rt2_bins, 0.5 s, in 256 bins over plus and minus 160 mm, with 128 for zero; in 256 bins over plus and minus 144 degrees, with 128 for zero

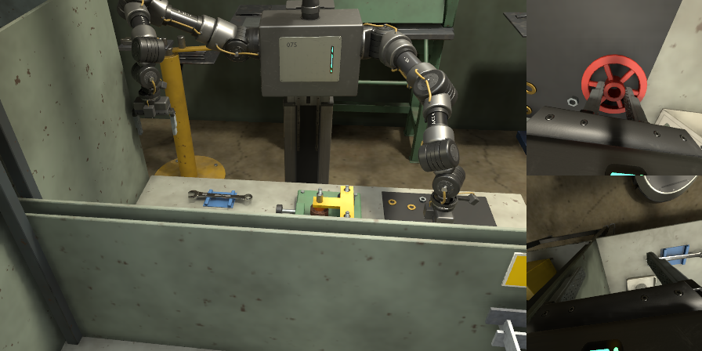R 363 -519 204, 0 0 -100, 0 100 0, 110. L 676 371 36, 0 0 -100, 100 -7 0, 36. Camera 1691 -22 1019, -80 -8 -60, -7 100 -4

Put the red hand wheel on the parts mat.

0 128 128 128 128 128 128 0 128 128 126 128 128 128 135
